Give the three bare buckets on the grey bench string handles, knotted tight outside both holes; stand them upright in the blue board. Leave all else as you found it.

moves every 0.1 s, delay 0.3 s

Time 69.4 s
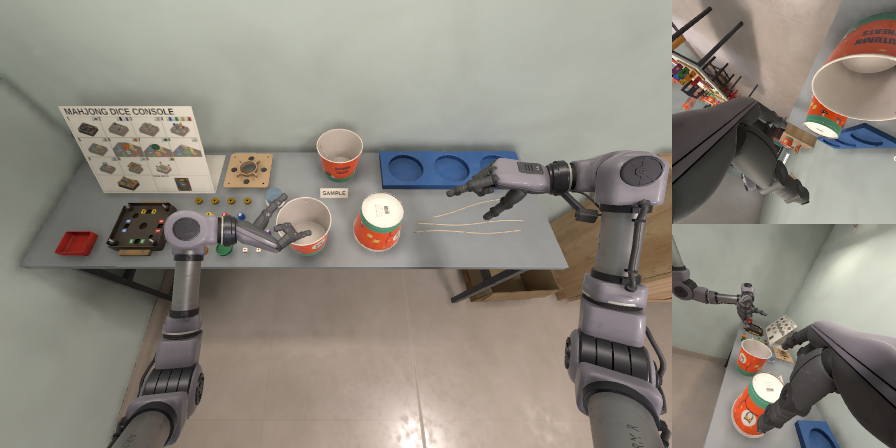C562 R574620326453588499418456537068t515490624i526602625m505544575r489540566l473538560e609618246 L475631323575503566449439560060t515505624i525403627m505456574r489459566l473463559e420645236 E500562

R505546525487527493500t500511492i499490492 Lt500489486i499508493
R506548523488528492500t500511488i499490488 Lt500490490i499510489
R506549520488530491500t500510487i500491488 Lt500490494i499510486
R505550517489531490500t500510491i499490491 Lt500490498i499509491
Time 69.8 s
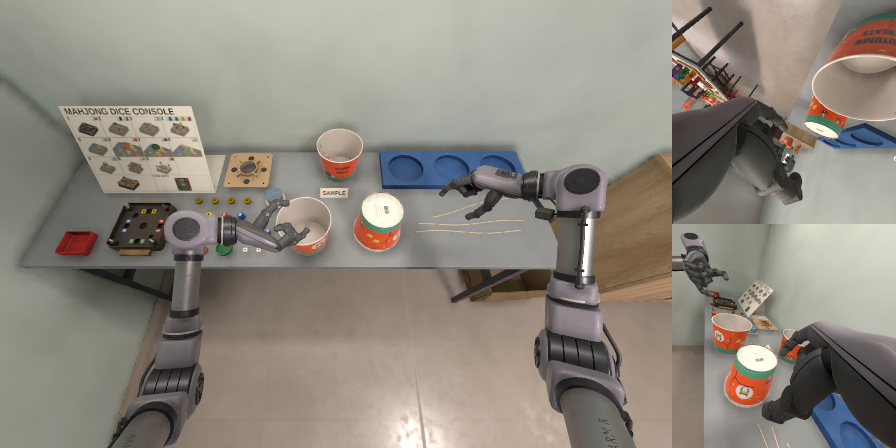C562 R577640338460592497437475574044t516506622i524586622m505544575r489540566l473538560e598627248 L475631323575503566449439560038t515488614i524413623m505456574r489459566l473463559e420645236 E500562

R505552514490533488500t500510496i499490496 Lt500490499i499509495
R504550511492534487500t500510499i499490499 Lt500489500i499510499
R501549507494535484500t500510500i499490500 Li499511500
R497546504497534482500t500509500i500495500 Li499511500
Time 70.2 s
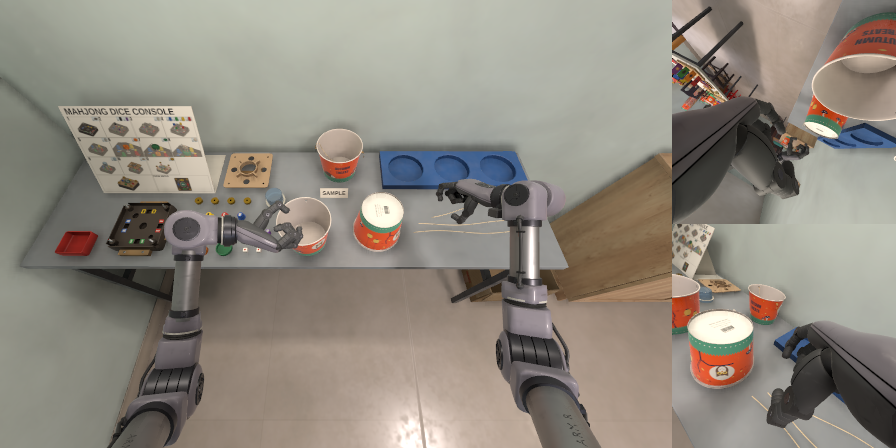C562 R579659345469595496468494595027t516517609i523575610m505544575r489540566l473538560e588633248 L475631323575503566449439560022t515478609i524424610m505456574r489459566l473463559e420645236 E500562

R494544501499528483500i500495500 Li499505500
R493540500501521486500t500504500i500496500 Lt500504500i500501499
R496530499501512491500t500494499i500496499m500500499r500500499l500500499 Lt501504499i500504498m500500498r500500499l500500499
R498520500501505495500t500495500i500499500r500500499l500499500 Lt500504500i500502500m500501500r500501500l500499500
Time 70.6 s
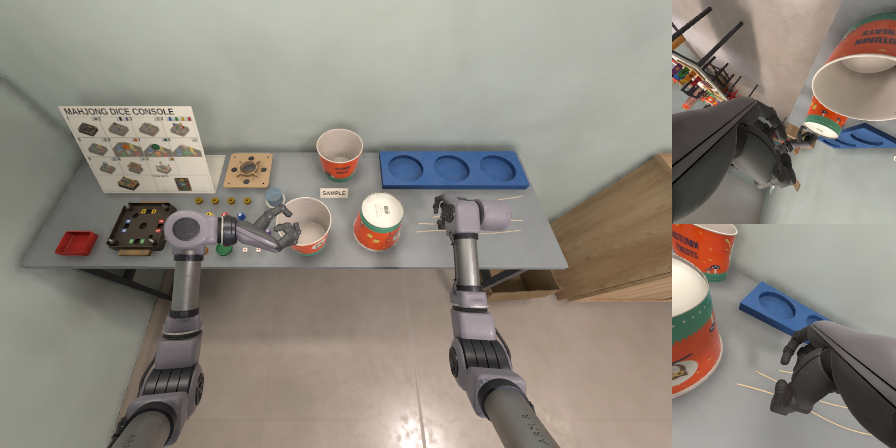C562 R580681347491600499521503598009t516530609i522564610m505544575r489540566l473538560e563642246 L475631323575503566449439560006t515468609i522438610m505456574r489459566l473463559e420645236 E500562

R500510500t500499500i500499500r500501500l500500501 Lt500498500m500500501
Rt500503500r500500501l500500501 Li500500501m500500501
Rt500505500 Lt501494498i500503498m500500497r500499498l500500498
Rt500503499i500498499r500500499l500500499 Lt500498500i500499500m500500499r500499500l500501500
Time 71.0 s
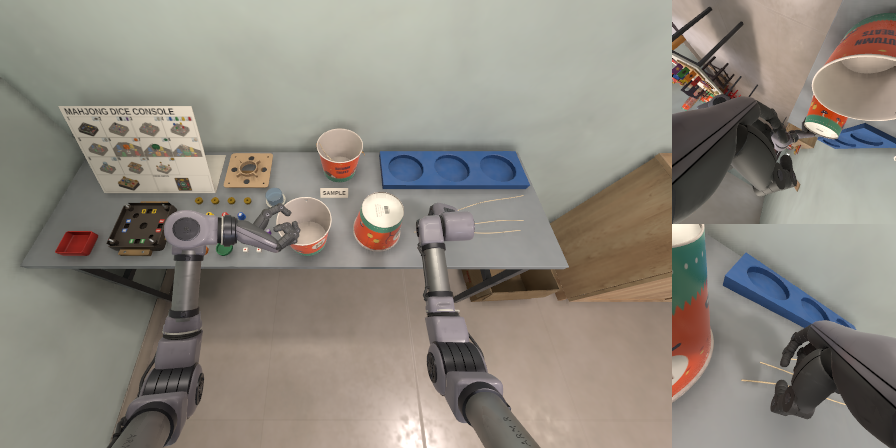C562 R579690347500600500532500595011t516527609i522561610m505544574r489540566l473537560e557644244 L475631323575503566449439560008t515472608i522440609m505457574r489460566l473462559e420645236 E500562

R500501500i500501500m500500501r500500499 Lt500499500i500499500
R501504500i500499499 Lm500500502r500500501
R501508500t500501500i500501500r500500501
R502513499
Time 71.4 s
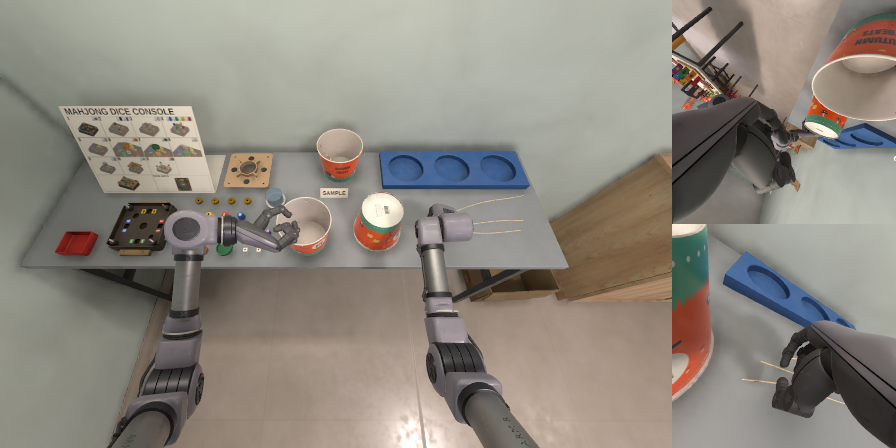C562 R579690347500600500532500595006t516531608i522560609m505544574r489540566l473537560e557644244 L475631323575503566449439560004t516467608i522441609m505457573r489459565l473462559e420645236 E500562

R502518499
R501518499
R501514500
R500508500
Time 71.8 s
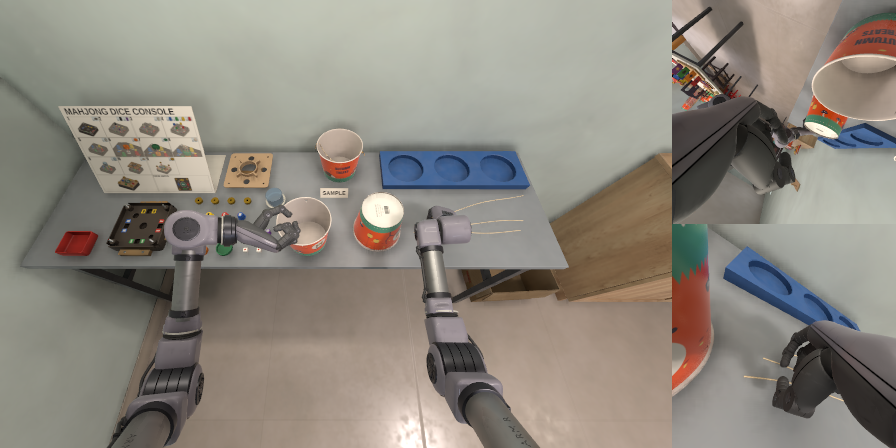C562 R580695347500600500532500595005t516532608i522560609m505544575r489540566l473537559e557644244 L475631323575503566449439560005t516468608i522440609m505457574r489459566l473463559e420645236 E500562

R500505500
hold
hold
R500502500i500500501
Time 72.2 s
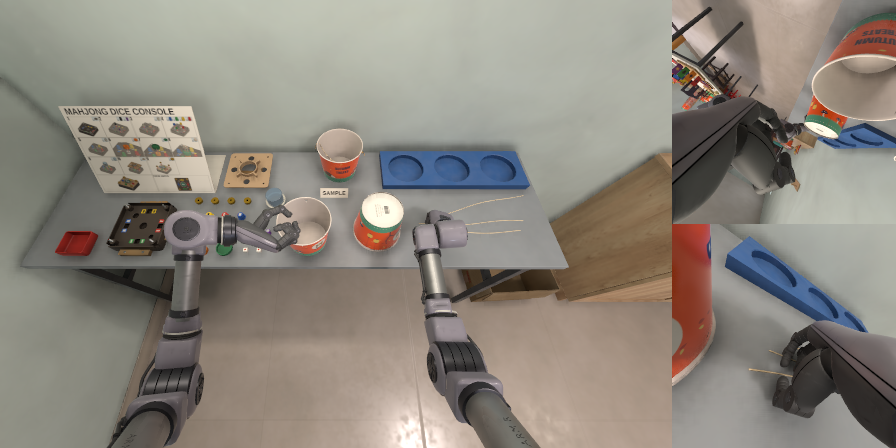C562 R580700347500600500532500595005t516532608i522561609m505544575r489540566l473537559e557644244 L475631323575503566449439560005t516468608i522440609m505457574r489459566l473463559e420645236 E500562

R500503500
hold
Rt499500501i500501501
Ri500502501
hold
Rt500501501i500499501
Rt500504501i500496501
hold
R500504498t500504500i500495500
Rt500503500i500495500
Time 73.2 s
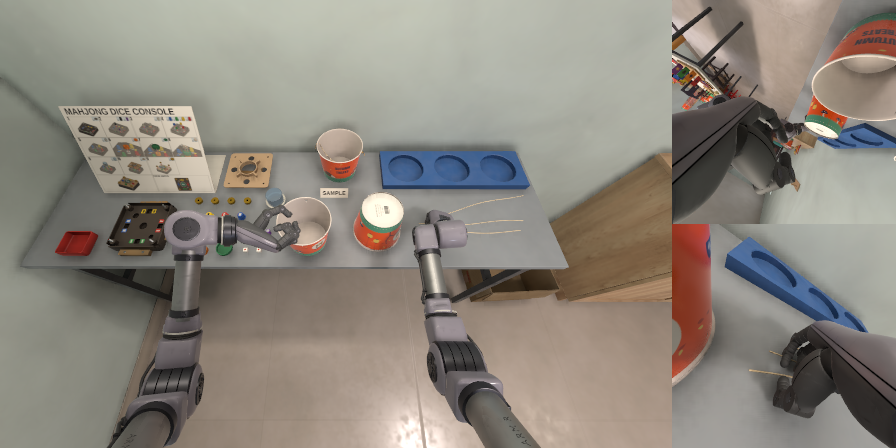C562 R580700347500600501532499595004t516533608i522559609m505544575r489540566l473537559e557644245 L475631323575503566449439560005t516468608i522440609m505457574r489459566l473463559e420645236 E500562

Ri500495500
Rt500502501i500496501
Rt500503501
hold
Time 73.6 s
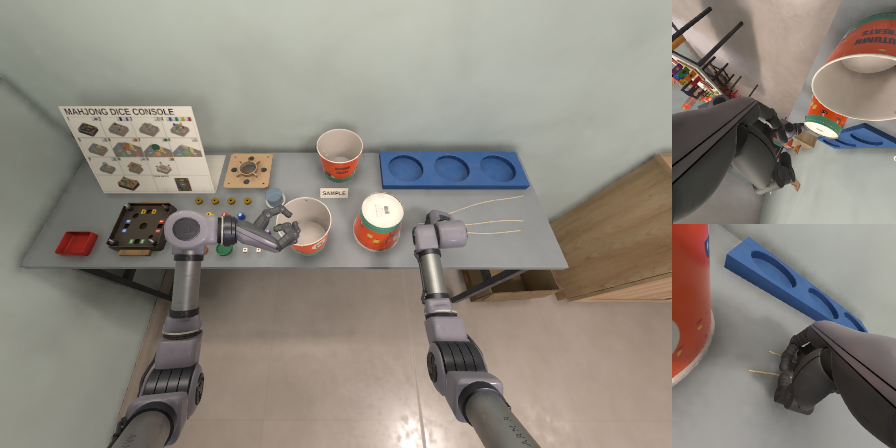C562 R580700348500600501532499595000t516537608i521553609m505544575r489540566l473537559e557643245 L475631323575503566449439560005t516468608i522440609m505457574r489459566l473463559e420645236 E500562

Rt500504500i500499500
Rt500504500
Rt500501499i500497498m500500499r500500499
Rt500503498i499495497m500500497r500500497l500501498
Rt501505497i500493496l500500497
Rm500500497r500500497
Rm500500497r500500497l500500498
Rm500500497l500500498
Rm500500497r500500497l500500498
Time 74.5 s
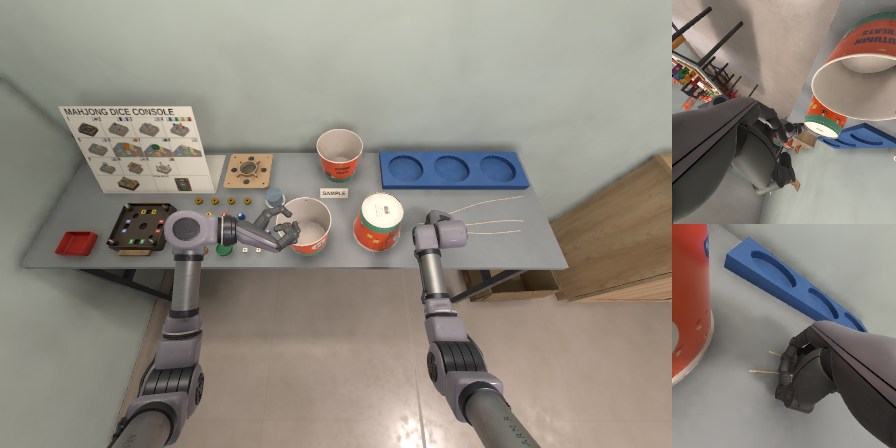C562 R580700348500600501532499595000t516540608i521550609m505544572r489540563l473538557e557643245 L475631323575503566449439560005t516468608i522440609m505457574r489459566l473463559e420645236 E500562

Rm500500497r500500497l500500498
Rm500500497l500501498
Rm500500497r500501497l500501498
R499503498m500500497l500501498
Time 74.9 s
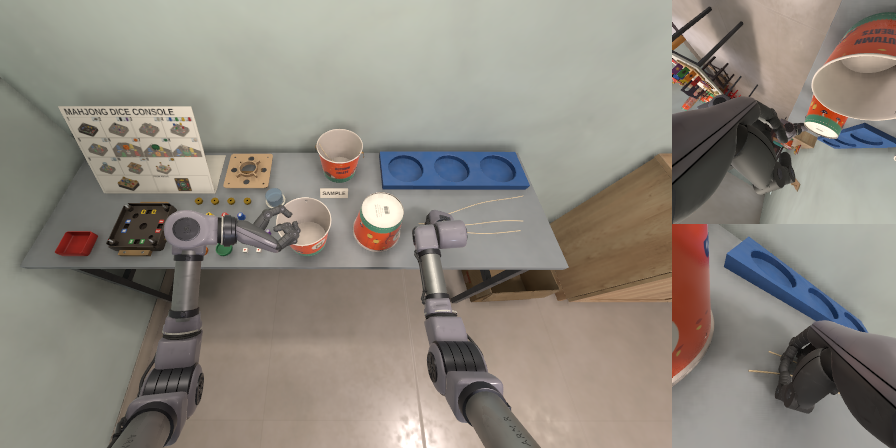C562 R580700348500600501532499595000t516540608i521550609m505544568r489540560l473538554e557643245 L475631323575503566449439560005t516468608i522440609m505457574r489459566l473463559e420645236 E500562

R499502498m500500497
R499499497m500501498r500501499l500501499
R499493497
R500485498m500501499r500501499l500501499
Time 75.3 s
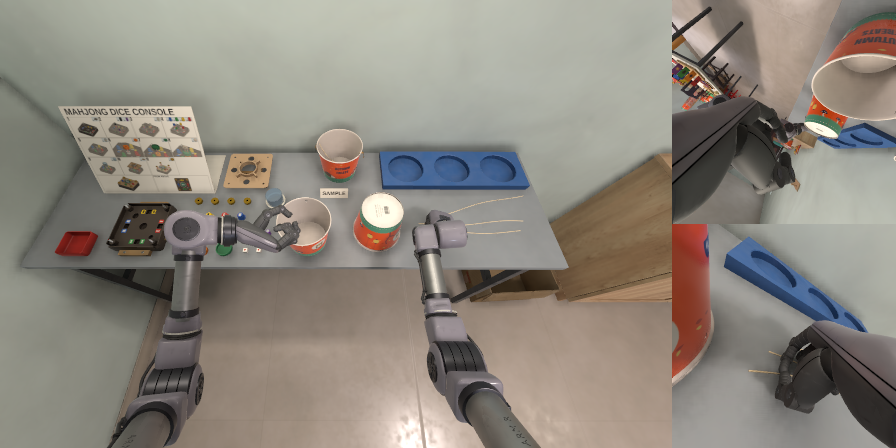C562 R580700348500600501532499595000t516540608i521550609m505544565r488541557l473539552e557643245 L475631323575503566449439560005t516468608i522440609m505457574r489459566l473463559e420645236 E500562

R500476500r500501499
R500470501
R500474501
R501481500
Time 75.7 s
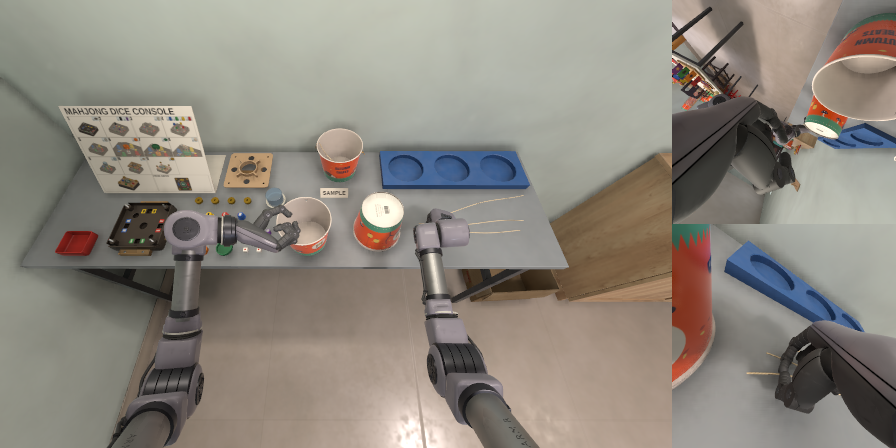C562 R580696347500600500532500595000t516540608i521550609m505545563r488542556l472540551e557644244 L475631323575503566449439560005t516468608i522440609m505457574r489459566l473463559e420645236 E500562

R500491499
R500497500
hold
hold
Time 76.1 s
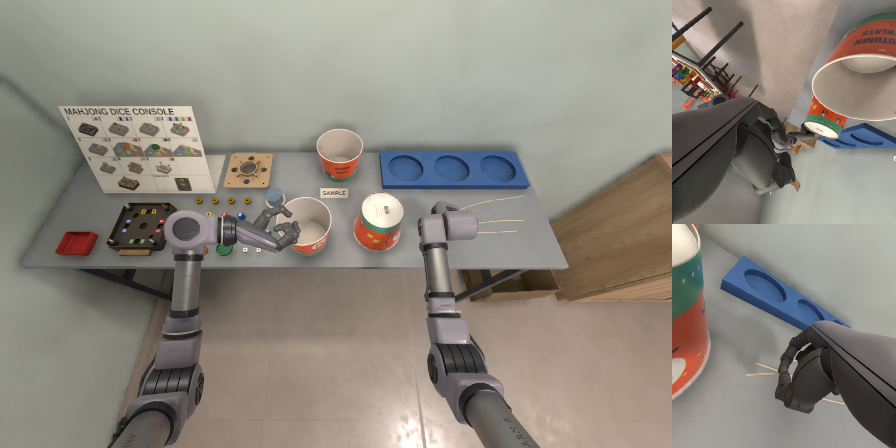C562 R580686347500600500532500595000t516540608i521550609m505545562r488543556l472540551e558644244 L475631323575503566449439560005t516468608i522440609m505457574r489459566l473463559e420645236 E500562

hold
R494496502499498502500
R487489506499496505500
R476478513500493509500
R467470517499491512500
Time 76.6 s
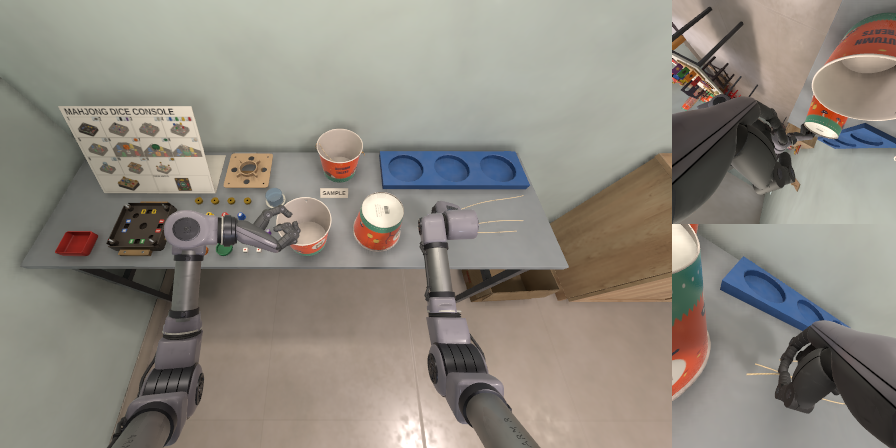C562 R579685347499600500531501595000t516540608i521550609m505545562r488543556l472540551e558644245 L475631323575503566449439560005t516468608i522440609m505457574r489459566l473463559e420645236 E500562

R460464519499489514500
R458461519499488514500
R459458515500487514500
R460457512500485513500
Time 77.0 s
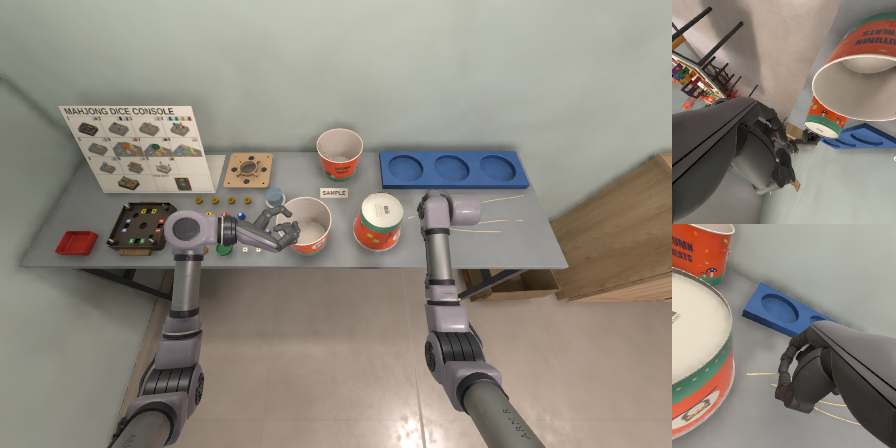C562 R568676352486599498520505598000t516540608i521550609m505545562r488543556l472540551e556641249 L475631323575503566449439560005t516468608i522440609m505457574r489459566l473463559e420645236 E500562

R460455509501484512500
R460454507501483512500
R461452505502483511500
R463452502503483510500
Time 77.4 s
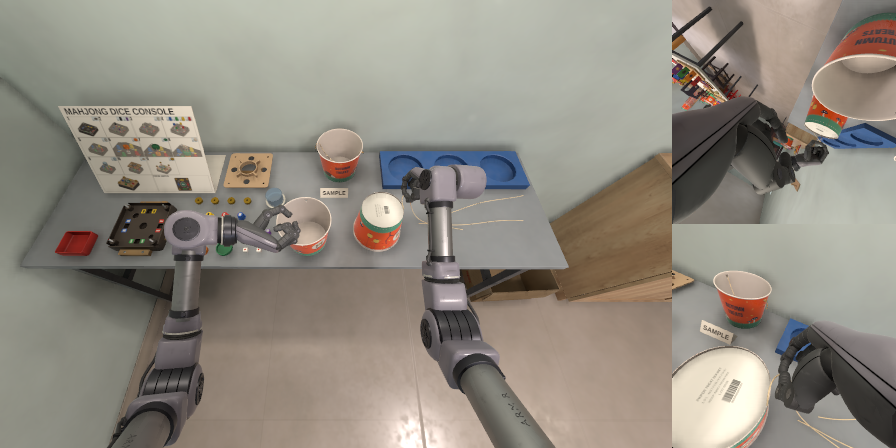C562 R550658358468595494499506600000t516540608i521550609m505545562r488543556l472540551e554633259 L475631323575503566449439560005t516468608i522440609m505457574r489459566l473463559e420645236 E500562

R465451498504481510500
R466449494504480509500
R468448492505479508500
R469448490505479507500
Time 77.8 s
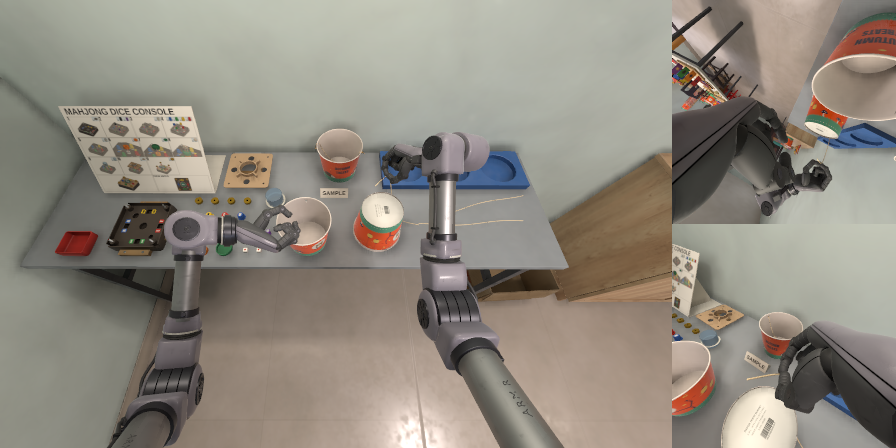C562 R533637360457589487473501596000t516540608i521550609m505545562r488543556l472540551e551625268 L475631323575503566449439560005t516468608i522440609m505457574r489459566l473463559e420645236 E500562

R471448487506479507500
R472447484507478506500
R475447480508476505500
R477447477509476505500
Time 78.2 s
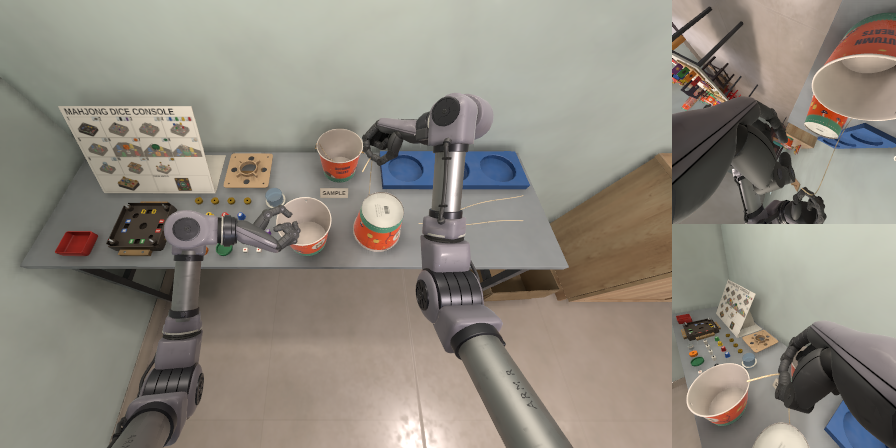C562 R519615356452586480446489583000t516540608i521550609m505545562r488543556l472540551e549616274 L475631323575503566449439560005t516468608i522440609m505457574r489459566l473463559e420645236 E500562

R480450476509476504500
R481453477509478504500
R486465482506483503500
R492479489503490502500
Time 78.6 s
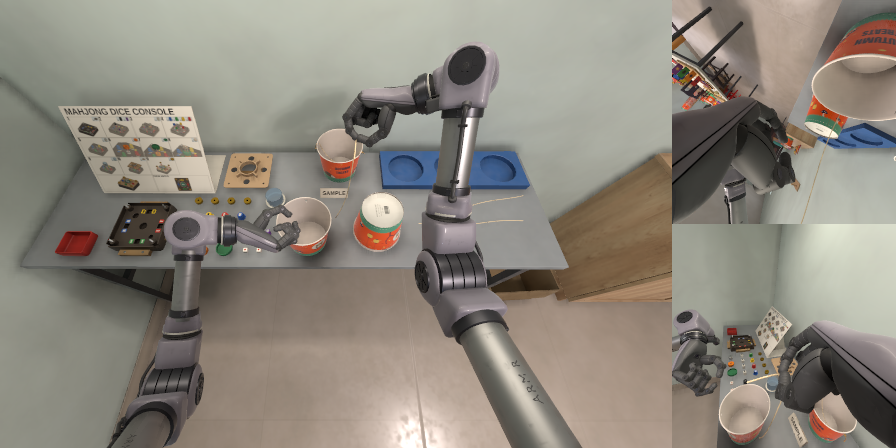C562 R508592347454585475423475558000t516540608i521550609m505545562r488543556l472540551e546606280 L475631323575503566449439560005t516468608i522440609m505457574r489459566l473463559e420645236 E500562

R496490495501495501500
hold
hold
hold
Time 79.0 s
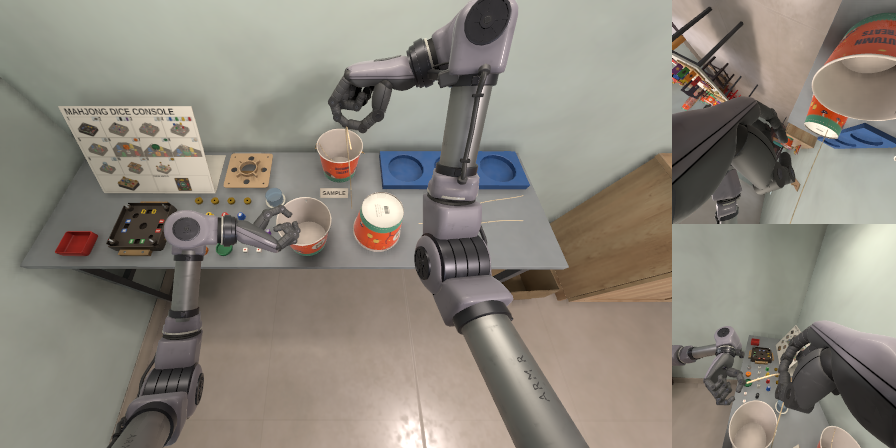C562 R503579340457586473413469537000t516540608i521550609m505545562r488543556l472540551e544596284 L475631323575503566449439560005t516468608i522440609m505457574r489459566l473463559e420645236 E500562

B500502500
B498512499
B495527497
B492542495
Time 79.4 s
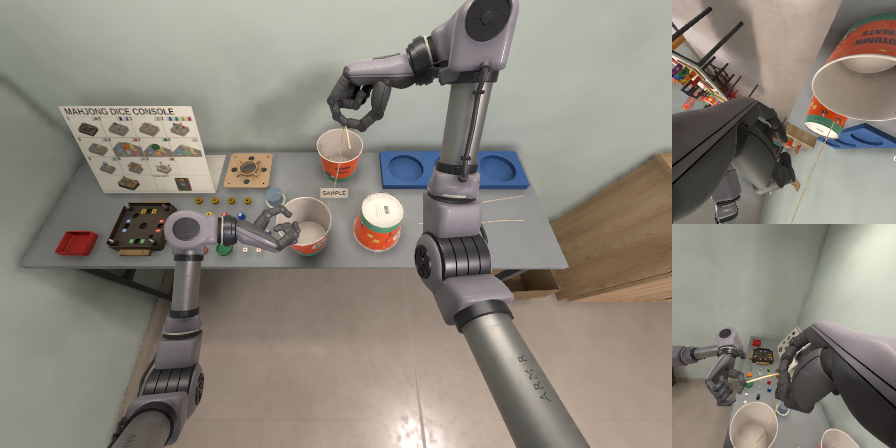C562 R503579340457586472413469537000t516540608i521550609m505545562r488543556l472540551e544596284 L475631323575503566449439560005t516468608i522440609m505457574r489459566l473463559e420645236 E500562

B491550494
B491548494
B493541494
B496526496
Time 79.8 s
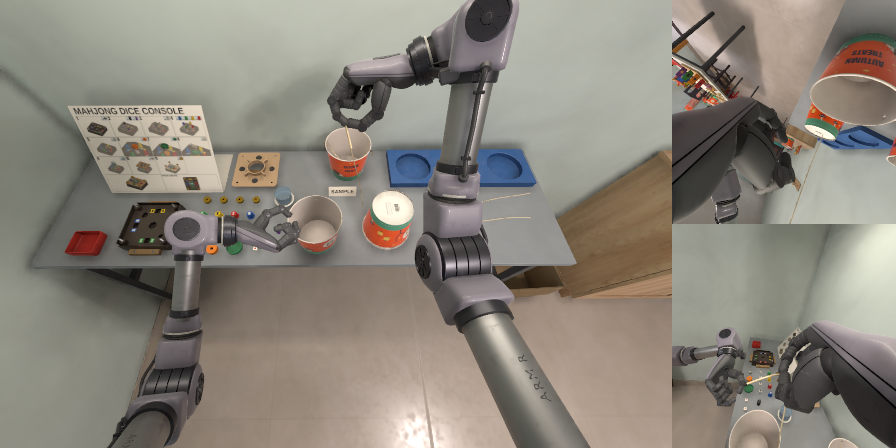C562 R496580339457586472413469537000t516540608i521550609m505545562r488543556l472540551e538597283 L468631322574503567449439560005t516468608i522440609m505457574r489459566l473463559e414646235 E500562

hold
hold
hold
hold
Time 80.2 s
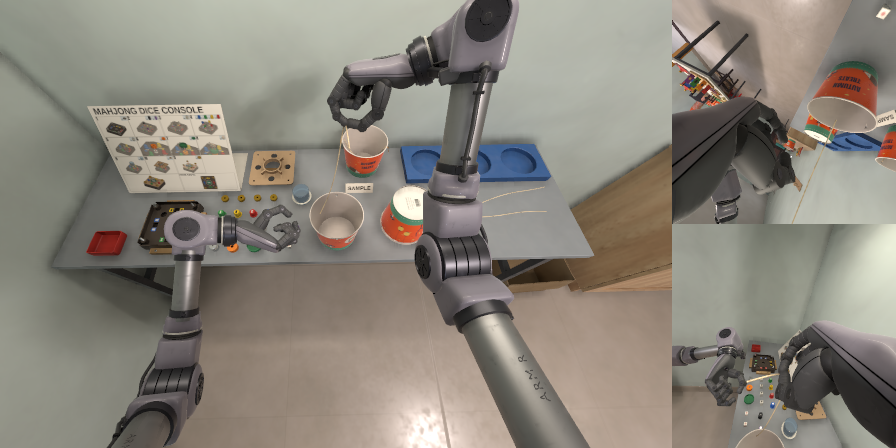C562 R502578342457586472413469537000t516540608i521550609m505545562r488543556l472540551e545595286 L474630325575503566449439560005t516468608i522440609m505457574r489459566l473463559e421645238 E500562

hold
hold
hold
hold
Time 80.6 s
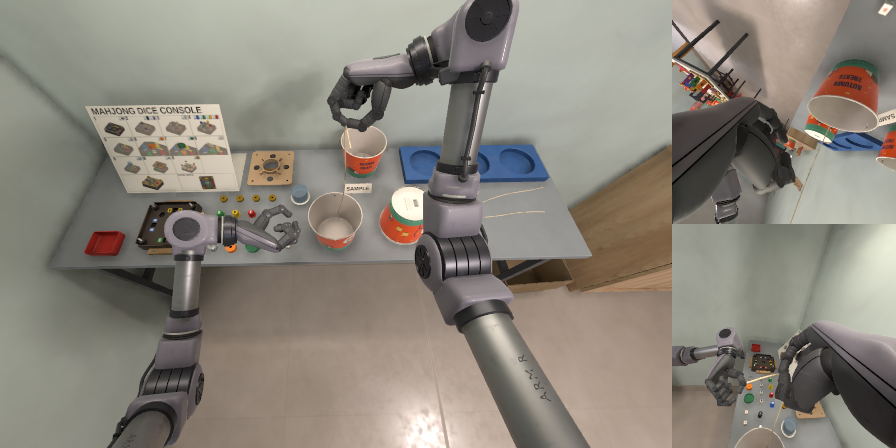C562 R503578342457586472413469537000t516540608i521550609m505545562r488543556l472540551e544595286 L475630325575503567449439560005t516468608i522440609m505457574r489459566l473463559e420645238 E500562

hold
hold
hold
hold
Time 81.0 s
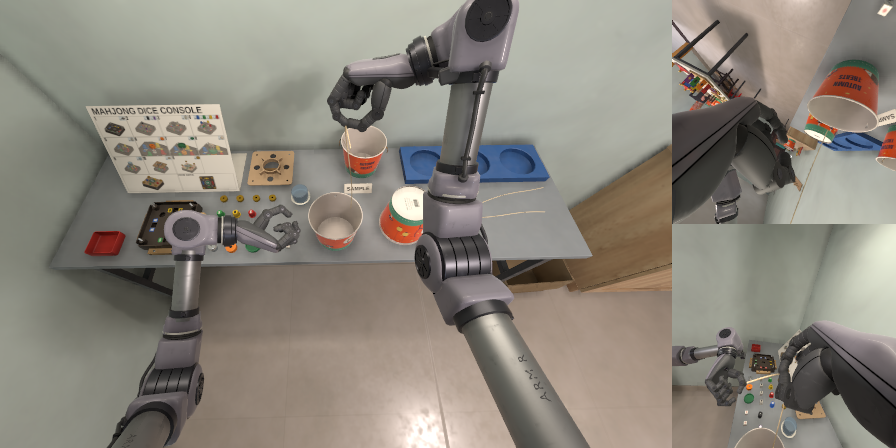C562 R503578342457586472413469537000t516540608i521550609m505545562r488543556l472540551e544595286 L475630325575503567449439560005t516468608i522440609m505457574r489459566l473463559e420645238 E500562

R499506500 L501502498502501500500
R499514500500500499500 L502505496504502501500
R498527500500500498500 L503510492507503502500
R497538500500500498500 L504513489510504502500
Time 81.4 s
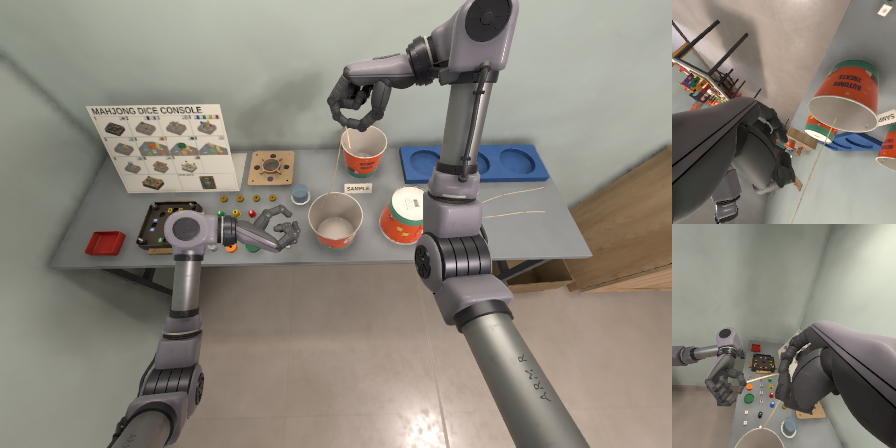C562 R503579343457586472413469537000t516540608i521550609m505545562r488543556l472540551e544596286 L475630325575502566449438560005t516468608i522440609m505457574r489459566l473463559e420645238 E500562

R496545500500500497500 L506515487512505502500
R496547500501500497500 L506516486513506502500
R497548501501500497500 L506517487513506503500
R497549501500501497500 L506517489513506503500
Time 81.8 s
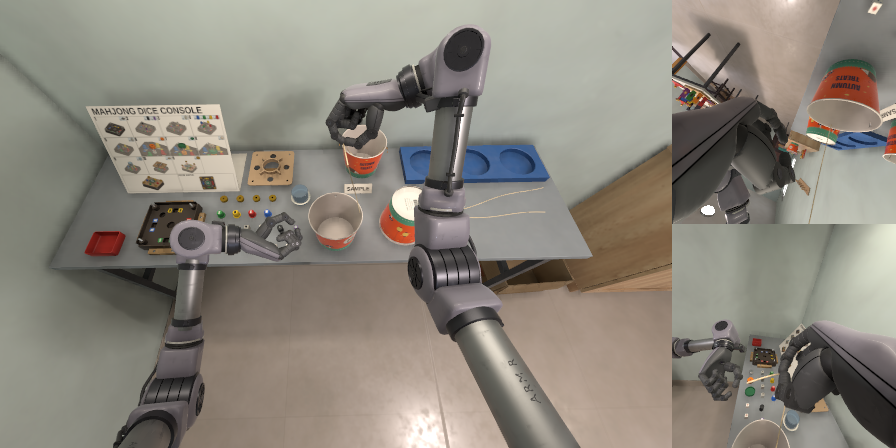C562 R502591343460587472412471537000t516540608i521550609m505545562r488543556l472540551e543602284 L477634322578497563453431555005t516468608i522440609m505457574r489459566l473463559e421646234 E500562

R497548501500501497500 L507518494512505502500
R497548502500501497500 L507519498511505502500
R498548503499501496500 L507519501510505502500
R498549503499501496500 L507519502510504502500
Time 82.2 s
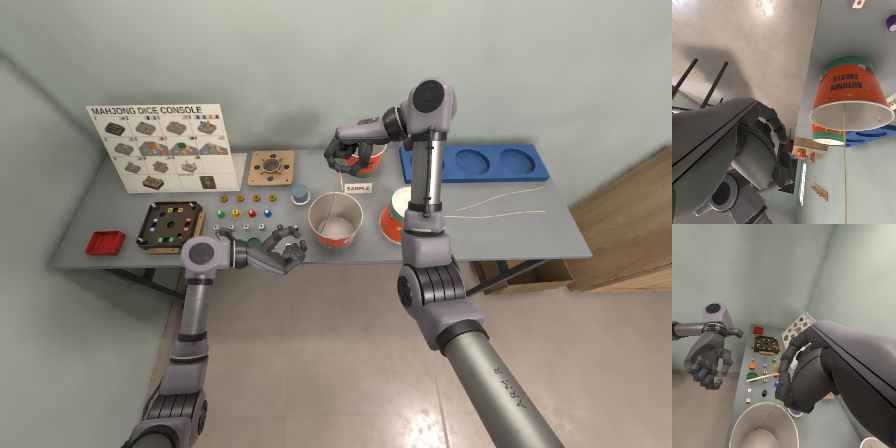C562 R500612343463589472411475538000t516540608i521550609m505545562r488543556l472540551e540611278 L480641316583488554460419544005t516468608i522440609m505457574r489459566l473463559e423649227 E500562

R498547502499501497500 L507519503510504502500
R498547502499501497500 L507519503510504503500
R498548503 L507518503510504503500
R498548503500500497500 L507518503510504502500
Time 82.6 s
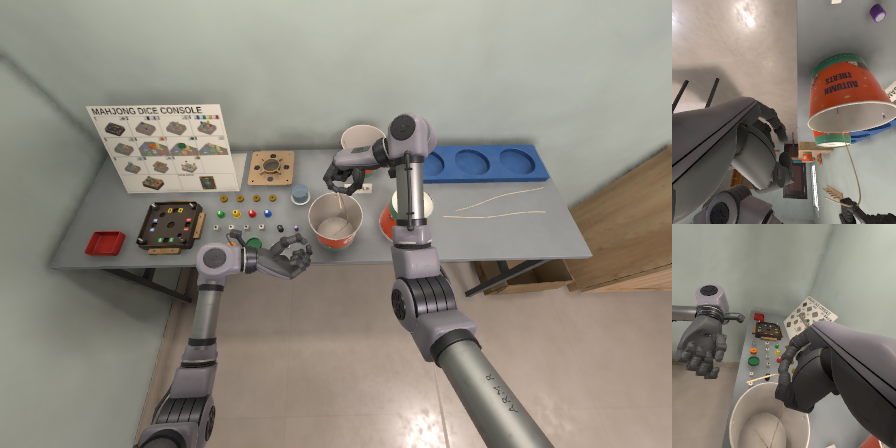C562 R499635344467590471410480539000t516540608i521550609m505545562r488543556l472540551e537618273 L483650316588482545465412532005t516468608i522440609m505457574r489459566l473463559e427651224 E500562

R499545503 L508517503510505502500
R499542503501500497500 L507516503510504502500
R499532503 L505512503508503502500
R499520502 L504508501505502501500
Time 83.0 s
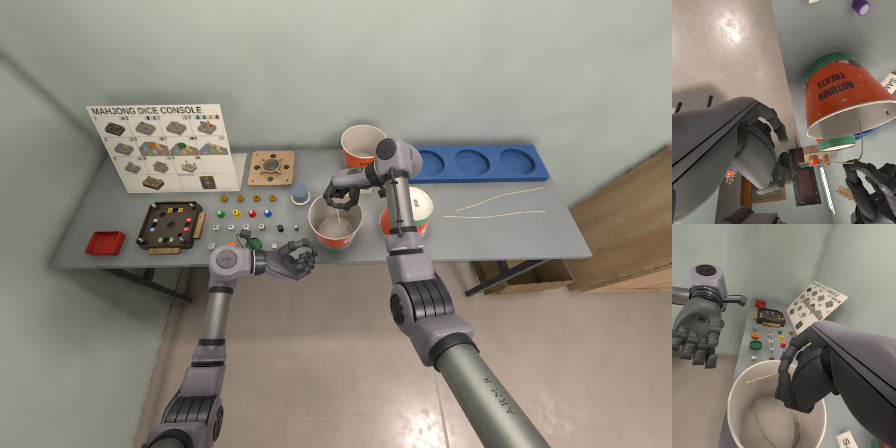C562 R499656345471591470409484539000t516540608i521550609m505545562r488543556l472540551e537619272 L487658317591479536470407520005t516468608i522440609m505457574r489459566l473463559e431651225 E500562

R500508501
hold
R500500500
hold
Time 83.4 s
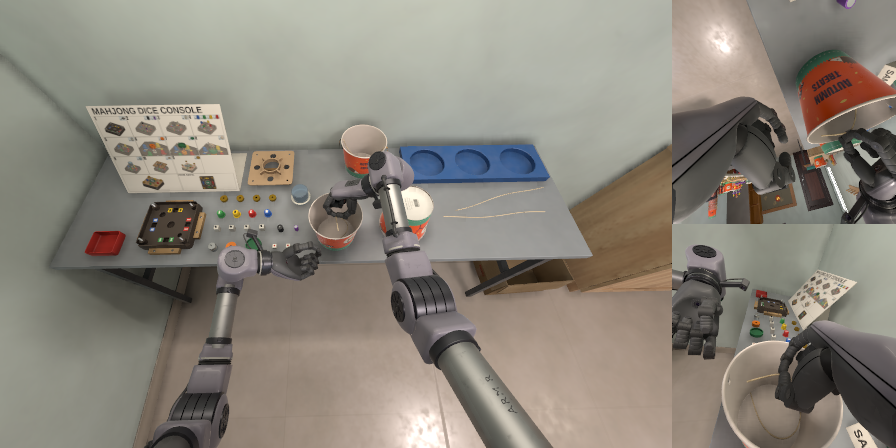C562 R499665346472592471409485539000t516540608i521550609m505545562r488543556l472540551e538618273 L489661318592477531472405513005t516468608i522440609m505457574r489459566l473463559e433651225 E500562

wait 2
R500505499493504500500
R500511497486508500500
R501513497483509501500
R501511497485508501500
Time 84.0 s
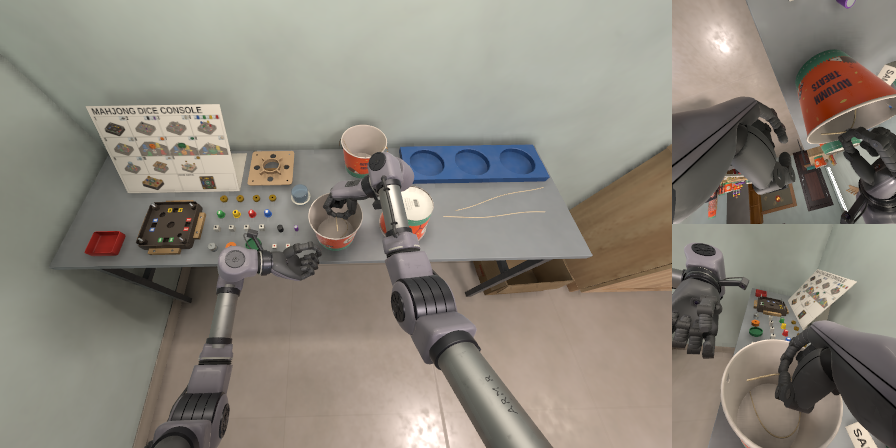C562 R499665346472592471409485539000t516540608i521550609m505545562r488543556l472540551e538618273 L488661318592477531472405513005t516468608i522440609m505457574r489459566l473463559e433651225 E500562

R501507498490505500500
hold
hold
hold
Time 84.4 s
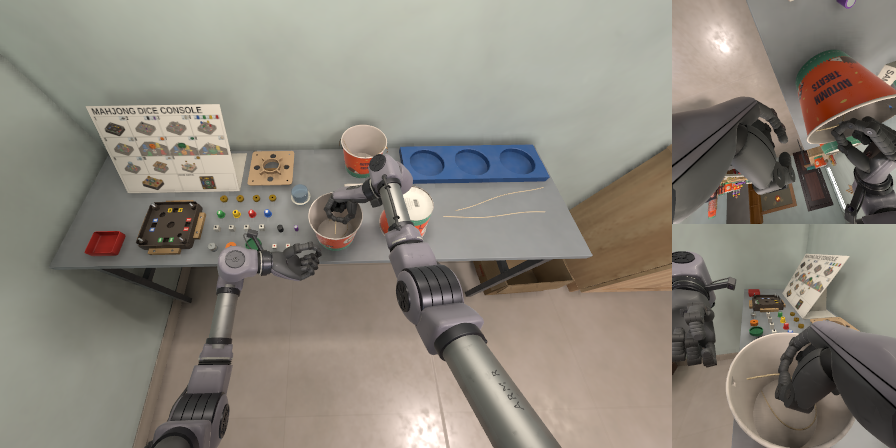C562 R499670344467583455415494552000t516540608i521550609m505545562r488543556l472540551e540613277 L488661318592477531472405513005t516468608i522440609m505457574r489459566l473463559e433651225 E500562

hold
R501499499501499499500
R501499498502498497500
R501500496503497497500
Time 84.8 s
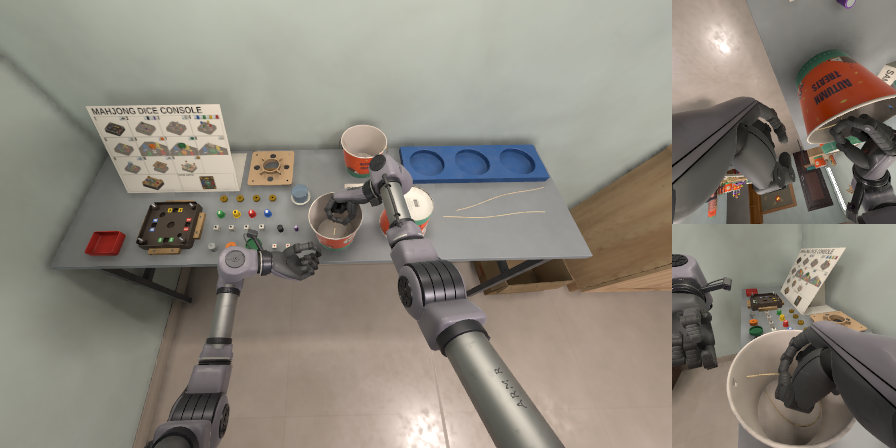C562 R499670344466582453415496553000t516540608i521550609m505545562r488543556l472540551e540611278 L488661318592477531472405513005t516468608i522440609m505457574r489459566l473463559e433651225 E500562

R501500494503497497500
R501500493501498498500
R500500493
R499500493500499500500
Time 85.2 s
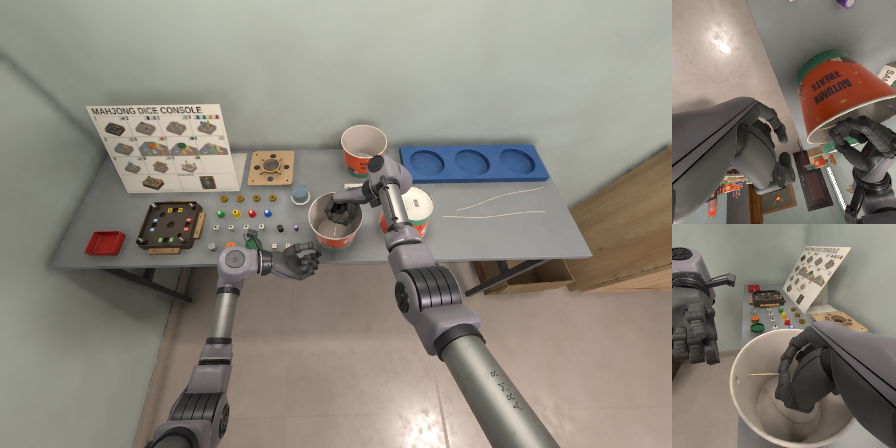C562 R499670343471584455414497551000t516540608i521550609m505545562r488543556l472540551e539614276 L488661318592477531472405513005t516468608i522440609m505457574r489459566l473463559e433651225 E500562

R499501492
R498501492502497501500
R498500492504494503500
R497499490506490504500
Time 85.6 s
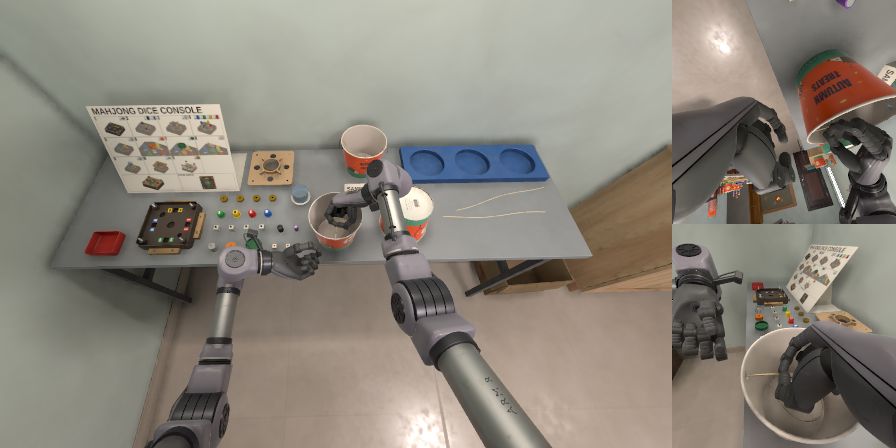C562 R499670340473585455413498549000t516540608i521550609m505545562r488543556l472540551e538619273 L488661318592477531472405513005t516468608i522440609m505457574r489459566l473463559e433651225 E500562

R497499488508486505500
R496499488509485506500
R498498489509486505500
R499499491507490504500
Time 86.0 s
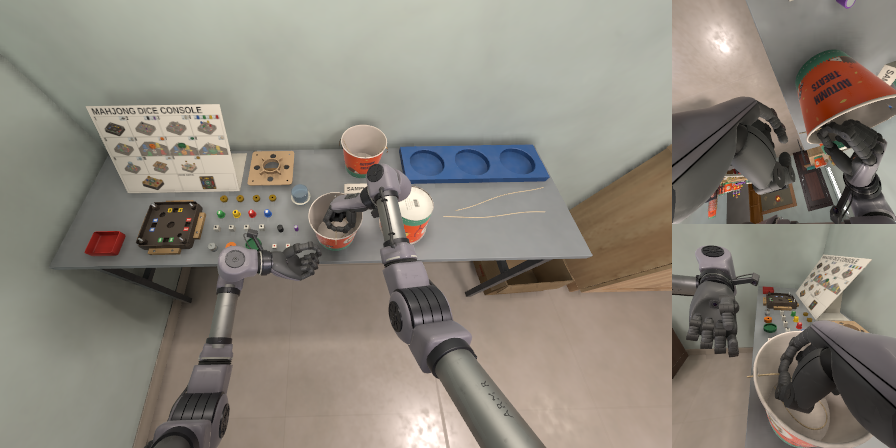C562 R498670335474587459407489536000t516540608i521550609m505545562r488543556l472540551e537623269 L488661318592477531472405513005t516468608i522440609m505457574r489459566l473463559e433651225 E500562

R499500494504494503500
hold
hold
hold
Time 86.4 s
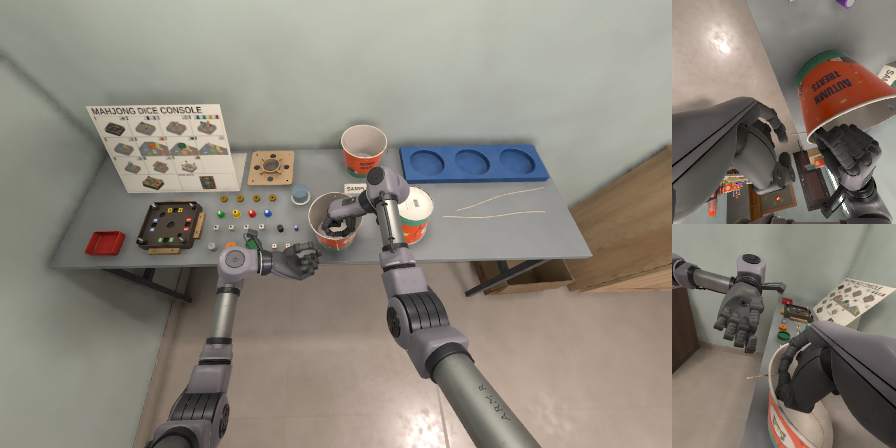C562 R497670332475590464404481521000t516540608i521550609m505545562r488543556l472540551e536624267 L488661318592477531472405513005t516468608i522440609m505457574r489459566l473463559e433651225 E500562

hold
L503504501499501501500
L507508503498503502500
L514514505495506503500
L519518507493508503500
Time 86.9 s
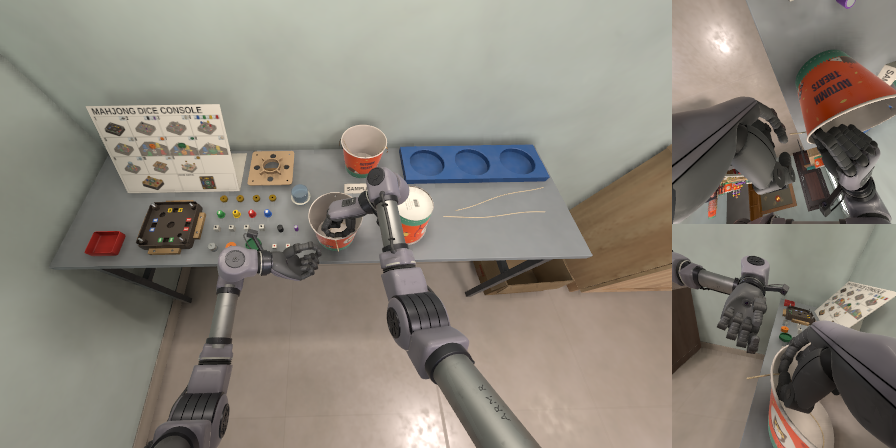C562 R497670331474590464404480519000t516540608i521550609m505545562r488543556l472540551e536625267 L488661318592477531472405513005t516468608i522440609m505457574r489459566l473463559e433651225 E500562

L521517508494507503500
L520513507495506503500
L517507505
L514502503
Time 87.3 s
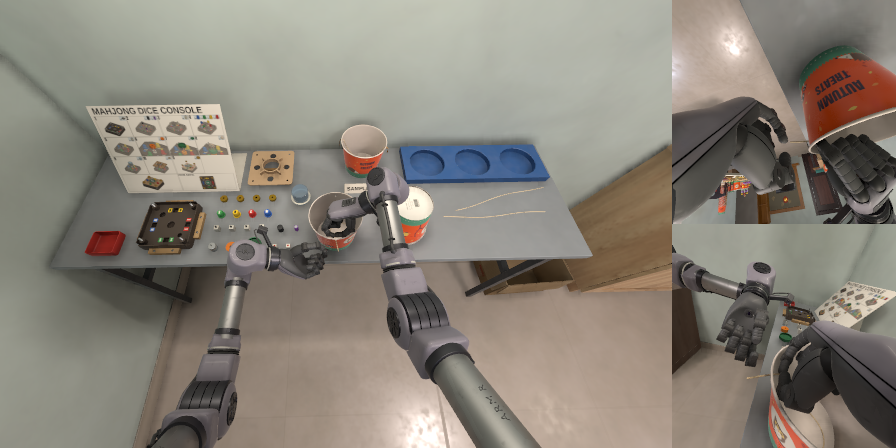C562 R497670331474590465404480519000t516540608i521550609m505545562r488543556l472540551e536625267 L495668320596483524477405523005t516468608i522440609m505457574r489459566l473463559e439649234 E500562

L510499502
L506499501
hold
hold
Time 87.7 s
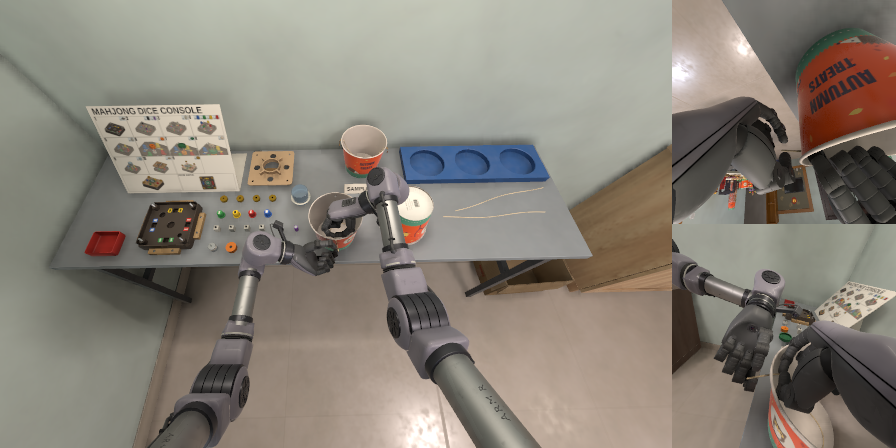C562 R497670331474590464404480519000t516540608i521550609m505545562r488543556l472540551e536625267 L502670322597486521480406527005t516468608i522440609m505457574r489459566l473463559e443648238 E500562

hold
Lt500497500i500502500
Lt500495500i500504500
Lt500495500i500505500
Li500505500
Lt500497500i500505500
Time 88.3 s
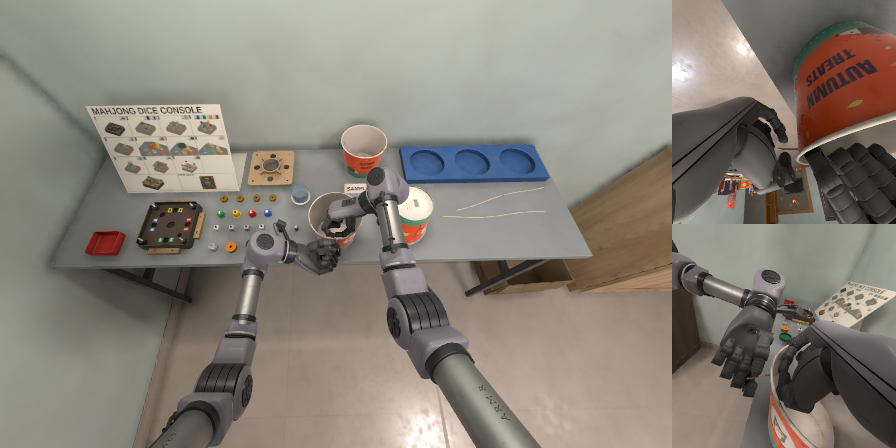C562 R497670331474590464404480519000t516540608i521550609m505545562r488543556l472540551e536625267 L503670322597486521480406527003t516466608i522440609m505457574r489459566l473463559e443648238 E500562

Li500505500
Lt500497500i500505500
Lt500496500i500505499
Lt500496500i500505499
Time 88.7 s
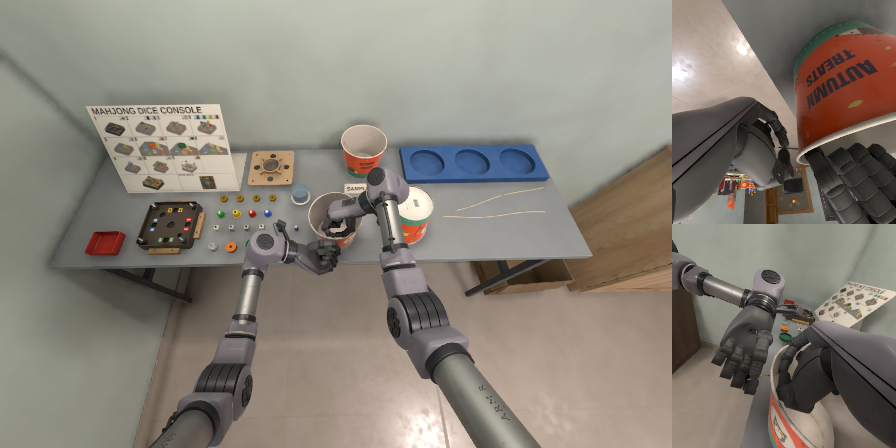C562 R497670331474590464404480519000t516540608i521550609m505545562r488543556l472540551e536625267 L503670322597486521480406527000t516462608i521447609m505457574r489459566l473463559e443648238 E500562

Lt500495499
Lt500495499
Lt500499499i500501499
Lt501496498i500504497m500500499
Lt501494496i499507495m500500497r500500497l500500498
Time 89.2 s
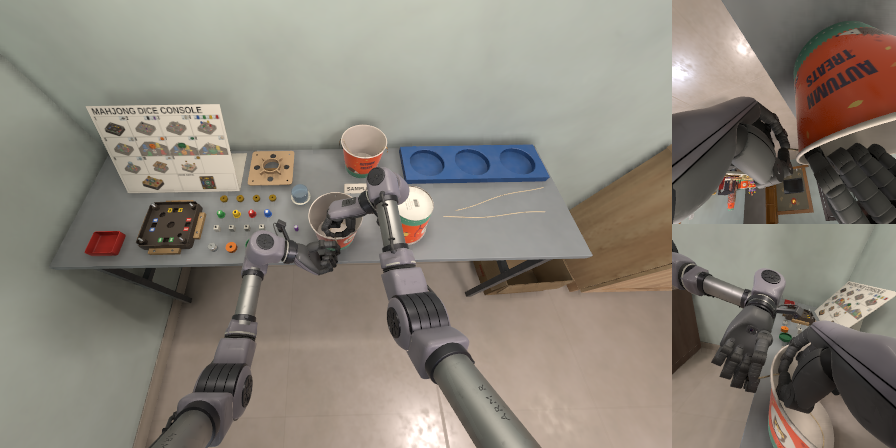C562 R497670331474590464404480519000t516540608i521550609m505545562r488543556l472540551e536625267 L503670322597486521480406527000t515459609i521450610m505457574r489459566l473463559e443648238 E500562

Lt501492496i499508495
Lm500500497r500500497l500500497
Lm500500497r500500497
Lm500500497l500500498
Lm500500497r500500497l500500498
Lm500500497r500499497l500500498
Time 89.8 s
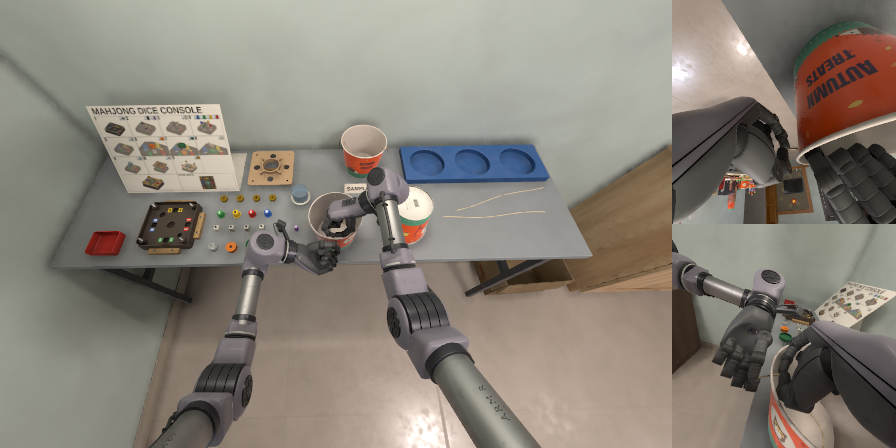C562 R497670331474590464404480519000t516540608i521550609m505545562r488543556l472540551e536625267 L503670322597486521480406527000t515459608i521451609m505457571r489459563l473463557e443648238 E500562

Lm500500497l500500498
Lm500500497r500499497l500499498
Rt500502498i500499498m500499504r500499503l500499503 Lm500500497l500499498
Rt500496500i501506500m500498507r500499506l501498506 Lm500499498r500499498
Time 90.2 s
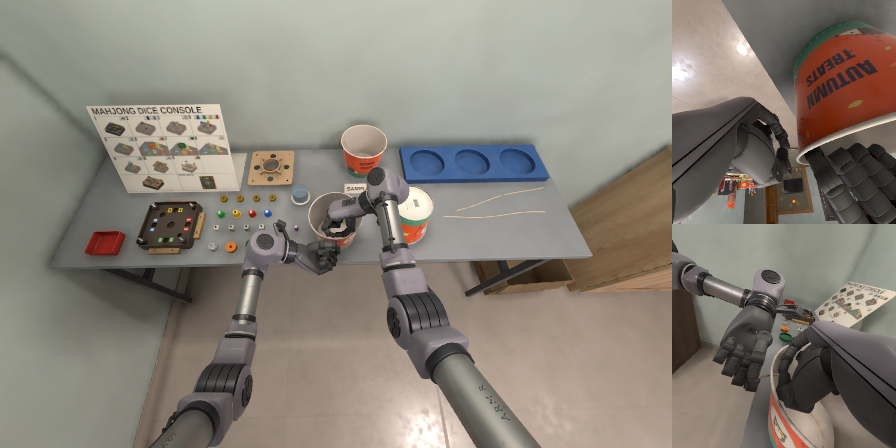C562 R497670331474590464404480519000t516540608i521550609m505545562r488543556l472540551e536625267 L503670322597486521480406527000t514459608i521451609m505457568r488459559l473463555e443648238 E500562

Rt500493500i501510500m500499507r500498509l500499506 Lm500499498l500499499
Rt500493501i501510501m500499508r500498507l500499505 Lr500499499l500499499
Rm500500506r500499505l500499504 Lm500499499
Ri500502500 Ll500499499
